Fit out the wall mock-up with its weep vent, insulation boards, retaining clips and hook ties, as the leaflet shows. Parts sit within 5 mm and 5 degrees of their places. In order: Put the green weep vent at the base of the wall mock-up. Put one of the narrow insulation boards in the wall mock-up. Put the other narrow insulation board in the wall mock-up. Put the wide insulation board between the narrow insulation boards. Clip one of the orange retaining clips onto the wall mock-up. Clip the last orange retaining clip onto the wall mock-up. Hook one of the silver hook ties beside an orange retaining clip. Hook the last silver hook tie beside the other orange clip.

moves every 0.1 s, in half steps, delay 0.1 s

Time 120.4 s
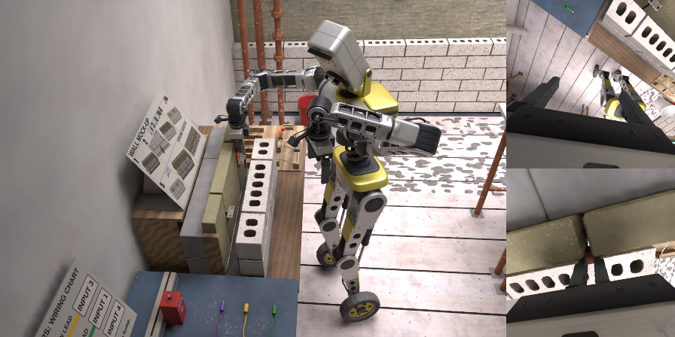C541 R465791617500600500512500599013e490748684 L533725508500600500478500597110e601689492

R500514500
R500516500
R498518501
hold
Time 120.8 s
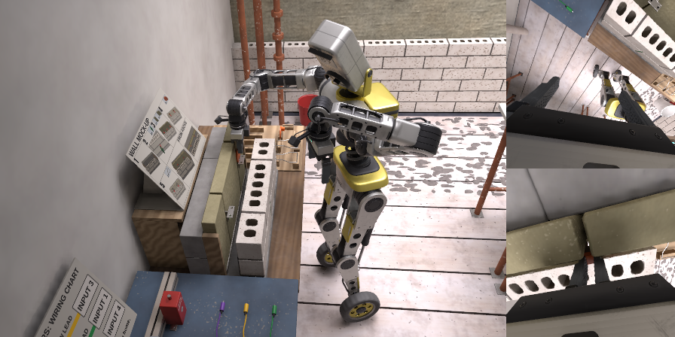C541 R465791617499600500512500599013e490748684 L533725508500600500478500597110e601689492

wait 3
R498514501
R498512501
R498508501500500500500
R498504501
R498498501
R498496504501500502500
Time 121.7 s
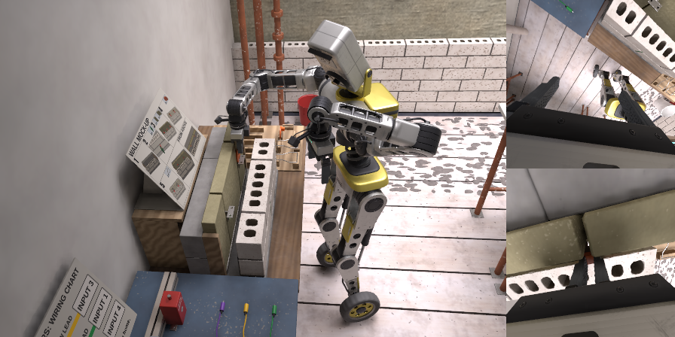C541 R465791617500600500512500599013e490748684 L533725508500600500478500597110e601689492

R498492504
hold
R500496503
hold
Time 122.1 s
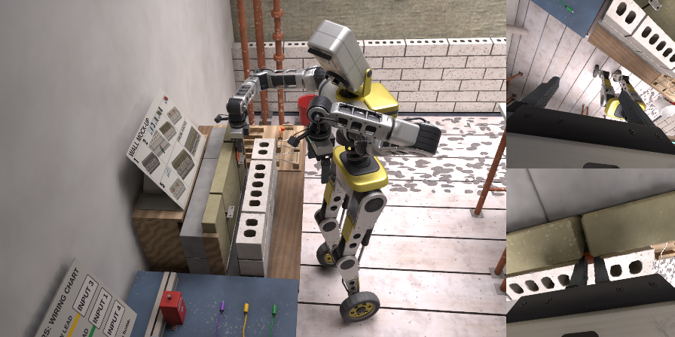C541 R465790618499600500512500599013e490747685 L533725508500600500478500597110e601689493

hold
hold
R498502501
R497504503
R498508501
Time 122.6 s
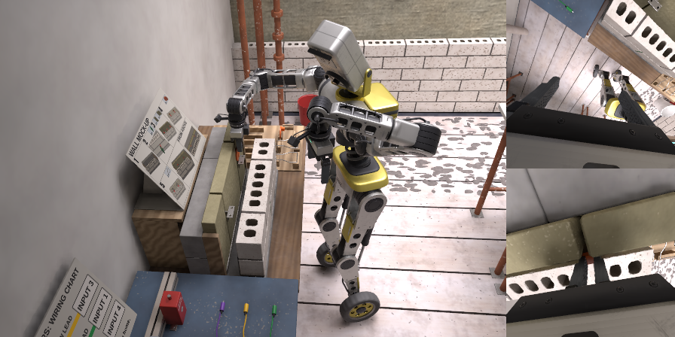C541 R465790618499600500512500599013e490747685 L533725508500600500478500597110e601689493

R498510501
R500512500
R500512500
R500514500
